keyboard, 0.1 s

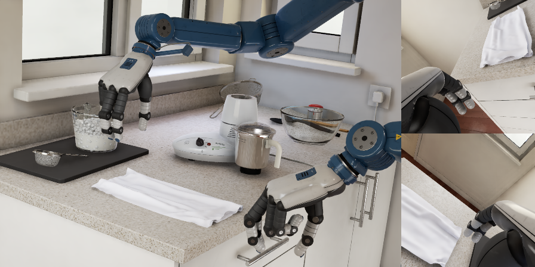R -153 402 1601, 3 100 4, -55 5 -84, 89, tips 21 11 176, 34 122 178, 9 122 178, -14 57 94, -31 56 85. L 206 521 1207, -9 99 6, 100 9 -1, 60, tips 21 -26 177, 34 -107 178, 9 -107 178, -14 -57 94, -30 -55 85. Camera 532, 2 24 97, 100 -8 0

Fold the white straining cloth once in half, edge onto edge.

R> a2 f8 s7 q1 x6 thumb 0 5 0 index 0 -4 0 middle 0 -4 0
